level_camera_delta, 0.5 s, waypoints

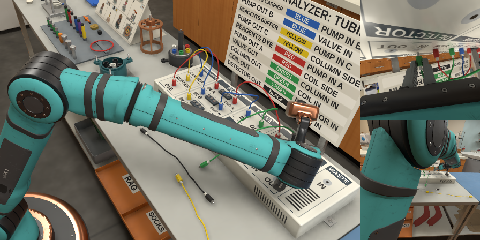R 314 673 682, 27 53 81, -95 0 32, 14. Camera 769, 0 65 76, 100 0 0

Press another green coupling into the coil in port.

R500504500498500500486
